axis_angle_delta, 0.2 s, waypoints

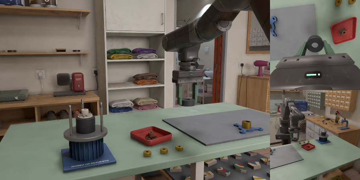R 709 157 135, 0 0 -100, -35 94 -1, 57. Camera -165 350 318, 99 1 -16, 1 -100 -1

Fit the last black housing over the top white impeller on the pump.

position: -1.5 2.9 1.0; rotation: 0.75 0.58 0.33 0.2; gripper: 5.0
